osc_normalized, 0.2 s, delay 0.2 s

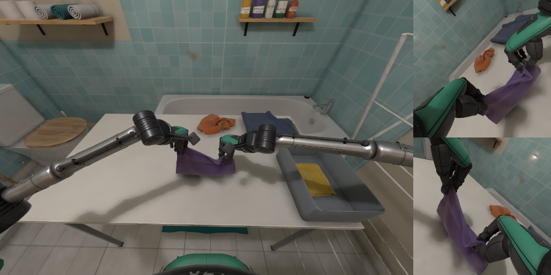R 458 -65 118, -4 18 -98, 90 43 4, 0, tips 14 37 124, 21 50 125, 6 52 126, -13 47 121, -28 49 109. L 452 89 163, -1 0 -100, -96 27 1, 0, tips 15 -45 125, 22 -53 127, 2 -50 126, -12 -47 122, -28 -49 110. Base. Head 0 41. Camera 110 0 573, 71 0 -70, 0 -100 0

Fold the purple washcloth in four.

[-0.072, -0.001, -0.064, 0.001, -0.061, -0.002, 1.00, 0.000, 0.000, 0.000, 0.000, 0.000, 0.000, 0.000, 0.000, 0.000, 0.000, 0.000, 0.000, 0.000, 0.000, 0.000, -0.070, -0.002, -0.068, 0.000, 0.000, 0.000, 1.00, 0.000, 0.000, 0.000, 0.000, 0.000, 0.000, 0.000, 0.000, 0.000, 0.000, 0.000, 0.000, 0.000, 0.000, 0.000, 0.000, 0.000, 0.000, 0.000, 0.000]
